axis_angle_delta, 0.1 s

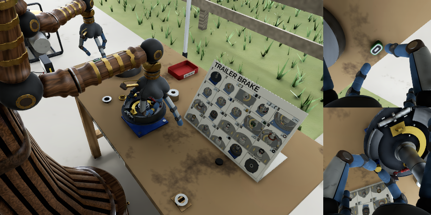R 441 -170 111, 0 0 -100, 94 33 0, 12, tips 0 -16 163, 131 0 168, 1 16 163, -131 0 168. L 483 501 81, -1 0 -100, -100 1 1, 55, tips 0 38 179, 146 0 157, 0 -37 179, -146 0 157. Base. Camera 22 -794 797, 45 60 -66, 81 -59 0

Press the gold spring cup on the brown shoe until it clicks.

right position: 0.0 -0.1 -0.1; gripper: 0.0; thumb: 0.0 0.1 -0.1; index: 0.0 0.0 0.0; middle: 0.0 -0.3 -0.2; ring: 0.0 0.0 0.0
left position: 0.0 0.0 -0.4; gripper: 5.5; index: 0.0 0.0 0.0; middle: 0.0 0.0 0.0; ring: 0.1 0.0 0.0
base: 0.0 0.0 0.0
